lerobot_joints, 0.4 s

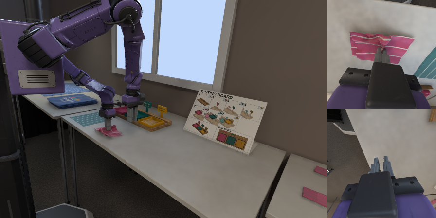R joints 128 28 31 120 -60 -50 -27, 412 -162 153, 0 0 -100, 96 29 0, 15. L joints 45 32 96 111 15 104 58, 350 56 26, 0 0 -100, -22 98 0, 3. Torso joints 845. Base. Camera 87 -959 473, 51 81 -29, 85 -51 8
{"right_j1.pos": 127.6, "right_j2.pos": 27.6, "right_j3.pos": 30.8, "right_j4.pos": 119.9, "right_j5.pos": -59.6, "right_j6.pos": -49.6, "right_j7.pos": -27.2, "right_grip.pos": 16, "left_j1.pos": 44.9, "left_j2.pos": 32.2, "left_j3.pos": 96.2, "left_j4.pos": 110.5, "left_j5.pos": 15.3, "left_j6.pos": 103.9, "left_j7.pos": 57.9, "left_grip.pos": 3, "t1.pos": 844.8, "forward.pos": 0.0, "left.pos": 0.0, "turn_left.pos": 0.0}

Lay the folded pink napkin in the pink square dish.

{"right_j1.pos": 127.6, "right_j2.pos": 27.5, "right_j3.pos": 30.8, "right_j4.pos": 119.9, "right_j5.pos": -59.7, "right_j6.pos": -49.6, "right_j7.pos": -27.2, "right_grip.pos": 16, "left_j1.pos": 47.5, "left_j2.pos": 32.6, "left_j3.pos": 96.6, "left_j4.pos": 113.3, "left_j5.pos": 16.4, "left_j6.pos": 107.1, "left_j7.pos": 57.8, "left_grip.pos": 3, "t1.pos": 844.9, "forward.pos": 0.0, "left.pos": 0.0, "turn_left.pos": 0.0}
